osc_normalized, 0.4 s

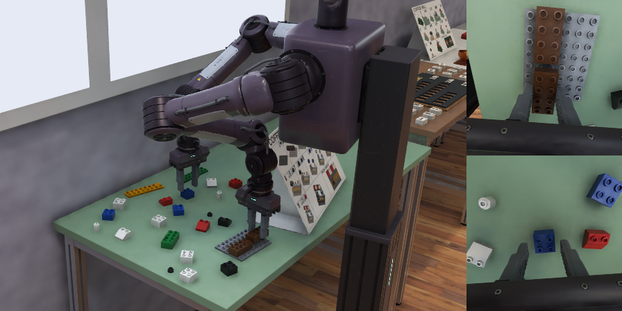R 497 -107 42, 0 0 -100, 38 93 0, 45. L 195 36 37, 0 0 -100, 96 -26 0, 31. Base. Camera -377 1435 917, 39 -83 -40, -90 -44 4

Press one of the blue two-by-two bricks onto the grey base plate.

[-0.006, -0.002, -0.068, 0.000, 0.000, 0.000, 0.19, 0.000, 0.030, -0.003, 0.000, 0.000, 0.000, 1.00, 0.000, 0.000, 0.000]
